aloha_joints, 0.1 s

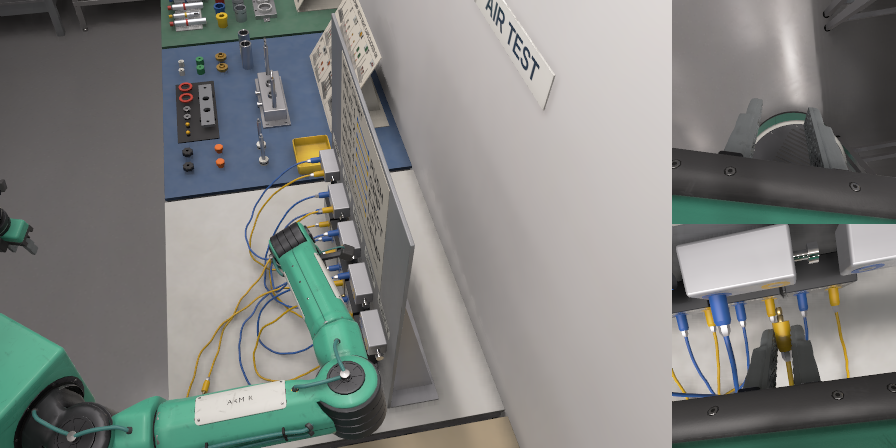R joints 106 56 -112 107 -105 84 -77, 607 -373 190, 23 -29 -93, -78 -63 0, 14. L joints 98 82 -105 143 70 -83 83, 395 347 163, 25 9 -96, 34 -94 1, 40. Torso joints 670. Base. Camera -95 -759 1355, 58 31 -76, 47 -88 0
[1.718, 1.429, -1.825, 2.503, 1.226, -1.447, 1.451, 0.36, 1.858, 0.986, -1.956, 1.873, -1.838, 1.463, -1.352, 0.13, 0.670, 0.000, 0.000, 0.000]

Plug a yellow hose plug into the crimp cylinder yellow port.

[1.718, 1.429, -1.825, 2.503, 1.226, -1.447, 1.451, 0.36, 1.853, 0.991, -1.957, 1.859, -1.844, 1.455, -1.368, 0.00, 0.670, 0.000, 0.000, 0.000]
